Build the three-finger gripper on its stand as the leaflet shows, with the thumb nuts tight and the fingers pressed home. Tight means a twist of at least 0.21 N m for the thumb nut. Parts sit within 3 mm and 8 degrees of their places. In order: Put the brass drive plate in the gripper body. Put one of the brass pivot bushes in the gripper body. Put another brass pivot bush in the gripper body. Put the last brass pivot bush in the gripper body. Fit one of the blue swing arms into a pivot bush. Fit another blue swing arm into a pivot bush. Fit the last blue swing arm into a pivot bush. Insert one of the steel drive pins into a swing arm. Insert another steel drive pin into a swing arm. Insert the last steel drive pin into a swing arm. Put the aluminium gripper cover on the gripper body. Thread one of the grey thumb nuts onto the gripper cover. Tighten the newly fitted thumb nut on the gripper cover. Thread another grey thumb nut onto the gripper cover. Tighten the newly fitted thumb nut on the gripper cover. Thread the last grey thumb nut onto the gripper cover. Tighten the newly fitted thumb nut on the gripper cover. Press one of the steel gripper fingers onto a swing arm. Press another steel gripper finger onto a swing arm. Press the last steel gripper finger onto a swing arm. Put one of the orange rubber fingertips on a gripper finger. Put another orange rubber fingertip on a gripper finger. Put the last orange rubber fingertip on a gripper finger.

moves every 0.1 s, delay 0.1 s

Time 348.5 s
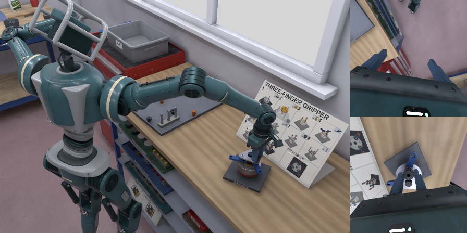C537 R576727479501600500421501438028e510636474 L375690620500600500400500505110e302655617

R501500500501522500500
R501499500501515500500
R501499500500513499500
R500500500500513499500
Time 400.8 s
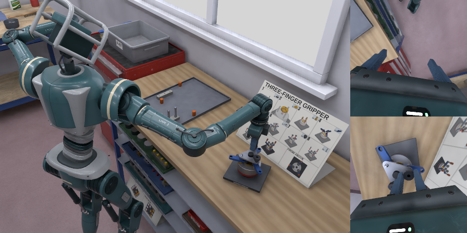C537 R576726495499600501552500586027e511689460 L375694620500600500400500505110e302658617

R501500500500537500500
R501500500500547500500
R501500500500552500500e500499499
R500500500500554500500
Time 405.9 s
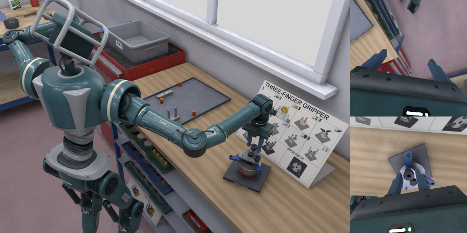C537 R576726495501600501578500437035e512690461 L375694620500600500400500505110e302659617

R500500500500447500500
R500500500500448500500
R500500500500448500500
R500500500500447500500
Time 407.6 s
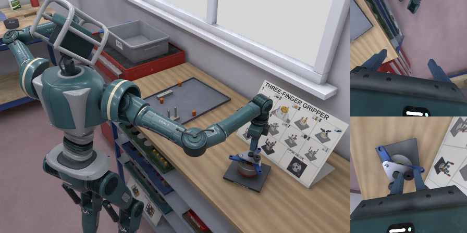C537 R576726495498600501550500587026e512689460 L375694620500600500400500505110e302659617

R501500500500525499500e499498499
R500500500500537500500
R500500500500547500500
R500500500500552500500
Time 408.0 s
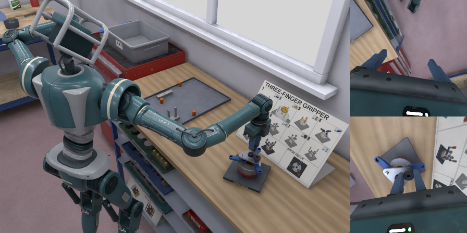C537 R576726495499600501582500557026e511689460 L375694620500600500400500505110e302658617

R500500500500553500500
R500500500500553500500
R500500500500552500500
R500500500500552500500e500500499
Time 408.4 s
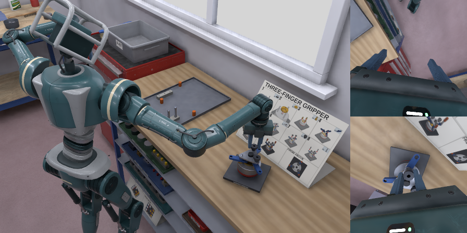C537 R576726495500600501598500480026e512690461 L375694620500600500400500505110e302658617

R500500500500553500500
R499500500500553500500
R499500500500552500500
R499500500500553500500
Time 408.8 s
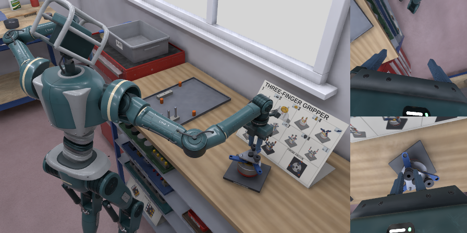C537 R577726495501600501553500415026e512691461 L375693620500600500400500505110e302659617

R499500501500553500500
R499500501500552500500
R499500501500552500500
R499500501500553501500
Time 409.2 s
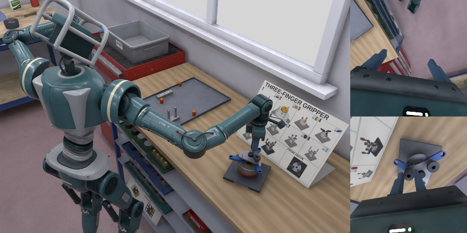C537 R577726494502600500476500403026e512692461 L375693620500600500400500505110e302659617

R499500501500553501500e501499500
R499500501500552500500
R499500501500552500500
R499500501500552500500
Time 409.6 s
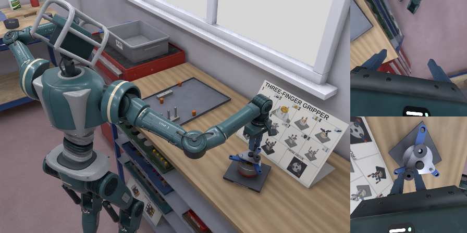C537 R576726494501600498413500451026e512693461 L375694620500600500400500505110e302659617

R500500502501551500500
R500500502501542500500
R500500502500530500500
R500500502500516500500
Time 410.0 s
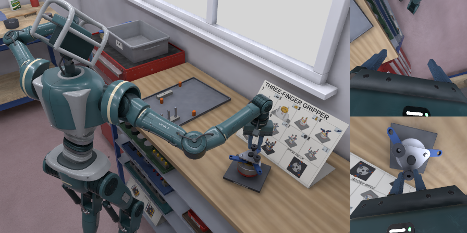C537 R576726494500600498402500518026e512694462 L375693620500600500400500505110e302659617

hold
hold
R500500500500500500500
hold
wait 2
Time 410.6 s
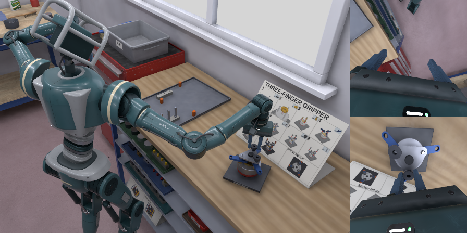C537 R576726494499600498404500527026e512694462 L375694620500600500400500505110e302659617

R500500501500500500515
R500500501500500500509
hold
hold
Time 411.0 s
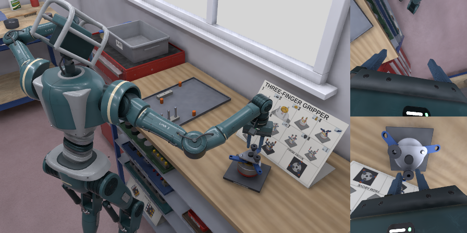C537 R576726494499600498404500527035e512694462 L375694620500600500400500505110e302659617

R500500500500499500500
R500500501501490500500
R500500502501479500500
R500500501500466500500
R500500500500454500500
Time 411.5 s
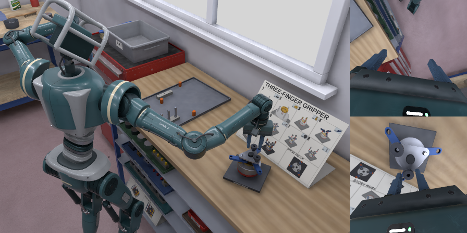C537 R576726494500600498401500511035e512694462 L375694620500600500400500505110e302659617

R500500500500448500500
R500500500500447500500
R501500500500447500500
R501500500500448500500
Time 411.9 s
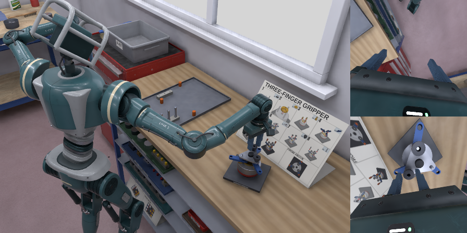C537 R576726495501600499414500448035e512693462 L375694620500600500400500505110e302659617

R500500500500448500500
R500499500500447500500
R500499500500447500500
R500500499500448500500
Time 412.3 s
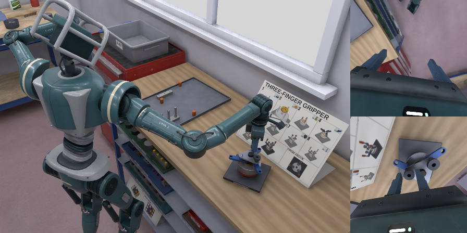C537 R577726495501600500488500401035e512692461 L375694620500600500400500505110e302659617

R500500499500448500500
R500500500500447500500
R500500500500447500500e499495498
R500500500500448500500
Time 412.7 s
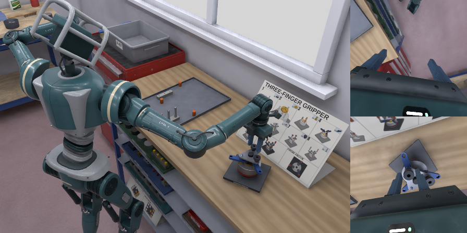C537 R576726495501600501564500423035e512692461 L375694620500600500400500505110e302659617

R500500500500448500500
R500500500500447500500
R500500500500447500500
R500500500500448500500
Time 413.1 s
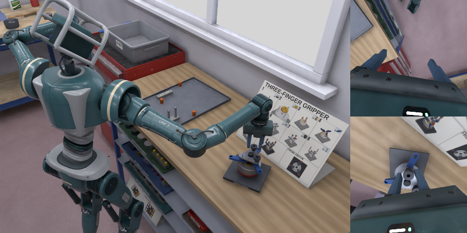C537 R576726495500600501600500493035e512690461 L375694620500600500400500505110e302659617

R499500500500447500500
R499499500500448501500
R500500499500457501500
R501500500500468500500
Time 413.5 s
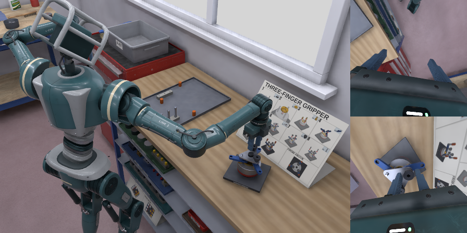C537 R576726495499600501574500567035e512690460 L375694620500600500400500505110e302659617

R500500500500481500500
hold
hold
R500500500500500500482
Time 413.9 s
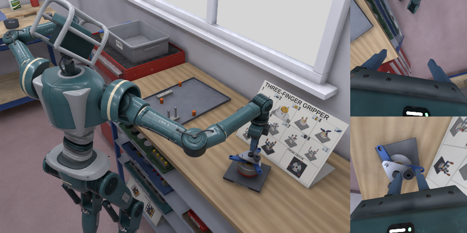C537 R576726495499600501550500587035e512689460 L375694620500600500400500505110e302659617

hold
hold
hold
hold
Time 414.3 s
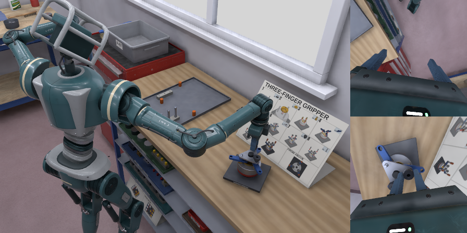C537 R576726494499600501550500587027e512689460 L375694620500600500400500505110e302659617

hold
R500500500500512500500
R500501500500525500500
R500501500500537500500
R500501500500547500500e500500499
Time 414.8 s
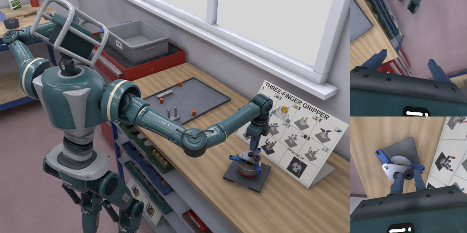C537 R576726495499600501565500576027e512690461 L375694620500600500400500505110e302659617

R500501500500552500500
R500501500500553500500
R500501500500553500500
R500501500500552500500
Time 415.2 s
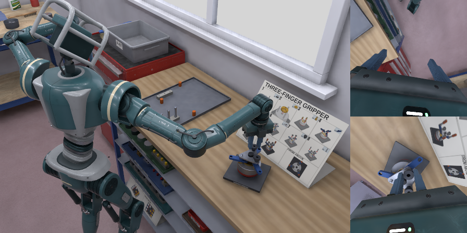C537 R576726495500600502599500510027e512690460 L375694620500600500400500505110e302659617

R500501500500552500500
R500501500500553500500
R500501500500553500500e500500499
R500501500500553500500
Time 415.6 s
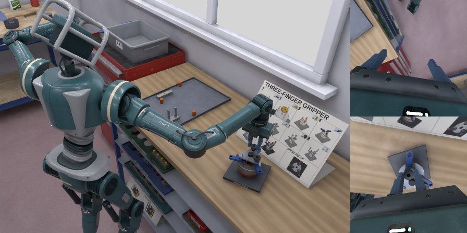C537 R576726495501600501576500435027e512692461 L375694620500600500400500505110e302659617

R500501500500553500500
R500501500500553500500
R500501500500553500500
R500501500500552500500
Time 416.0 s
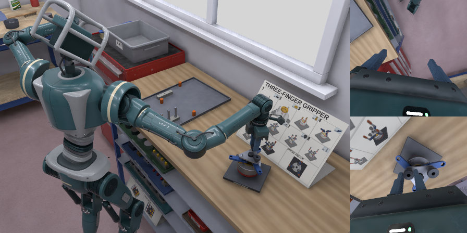C537 R576726494502600500505500400027e512692461 L375694620500600500400500505110e303660617

R500501500500552500500
R500501500500553500500
R500501500500553500500
R500501500500553500500
